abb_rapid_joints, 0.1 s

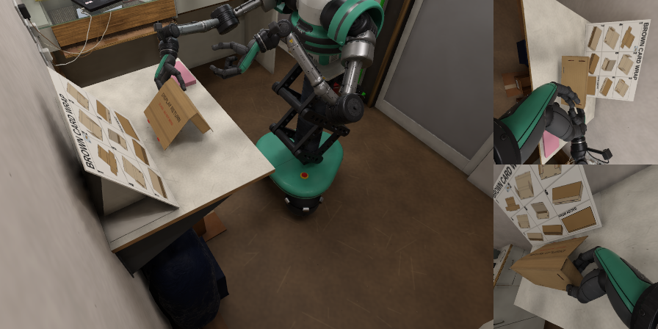R joints 76 11 -44 56 79 -61 60, 681 59 1030, -19 90 -39, 91 2 -42, 24, tips 15 25 124, 24 64 125, 7 66 125, -10 42 57, -22 41 51. L joints 52 39 -26 130 31 -84 173, 563 127 1154, 80 -60 5, -41 -47 78, 43, tips 15 -18 124, 24 -76 125, 6 -76 126, -10 -40 66, -22 -39 60. Torso joints 229. Base. Camera 934 932 1694, -33 -55 -77, -86 52 -1
T_ROB_R: MoveAbsJ [76.2,11.4,-44.4,55.9,78.7,-60.5,60.1], vmax, fine, tool0;
T_ROB_R: g_MoveTo 24.5;
T_ROB_R: Set_thumb [15.2,25.4,124.2];
T_ROB_R: Set_index [24.4,64.2,125.0];
T_ROB_R: Set_middle [6.8,65.6,124.5];
T_ROB_R: Set_ring [-9.8,41.6,56.5];
T_ROB_R: Set_little [-21.9,41.3,51.3];
T_ROB_L: MoveAbsJ [52.3,39.1,-25.8,129.9,31.3,-84.5,172.5], vmax, fine, tool0;
T_ROB_L: g_MoveTo 42.8;
T_ROB_L: Set_thumb [15.0,-17.9,124.1];
T_ROB_L: Set_index [23.8,-75.6,125.4];
T_ROB_L: Set_middle [6.1,-75.7,125.6];
T_ROB_L: Set_ring [-9.8,-40.2,65.8];
T_ROB_L: Set_little [-21.6,-39.0,60.0];
Set_torso [229.4];
Set_base [0.0,0.0,0.0];

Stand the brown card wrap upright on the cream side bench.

T_ROB_R: MoveAbsJ [76.6,11.3,-44.3,55.8,78.7,-60.9,60.3], vmax, fine, tool0;
T_ROB_R: g_MoveTo 9.6;
T_ROB_R: Set_thumb [17.0,46.1,118.4];
T_ROB_R: Set_index [22.8,54.6,122.0];
T_ROB_R: Set_middle [6.3,56.7,121.6];
T_ROB_R: Set_ring [-10.7,42.4,55.6];
T_ROB_R: Set_little [-21.8,42.1,50.5];
T_ROB_L: g_MoveTo 43.2;
T_ROB_L: Set_thumb [15.1,-17.2,124.7];
T_ROB_L: Set_index [23.7,-75.5,126.0];
T_ROB_L: Set_middle [6.2,-76.0,125.1];
T_ROB_L: Set_ring [-9.8,-40.2,65.7];
T_ROB_L: Set_little [-21.3,-38.4,59.2];
Set_base [-0.1,0.0,0.0];
